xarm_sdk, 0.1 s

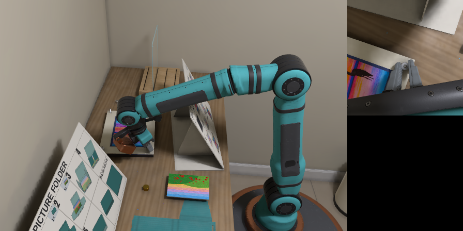R 472 401 47, -5 -35 -93, -99 14 0, 15. Base. Camera -342 1015 1001, 59 -53 -61, -65 -76 4
arm.set_servo_cartesian([472.3, 401.0, 46.5, 179.8, -20.9, -98.2])
arm.set_gripper_position(114)
base.move(0.0, 0.0, 0.0)

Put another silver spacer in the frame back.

arm.set_servo_cartesian([472.0, 401.0, 41.1, 179.8, -20.8, -98.2])
arm.set_gripper_position(0)
base.move(0.1, -0.1, 0.0)
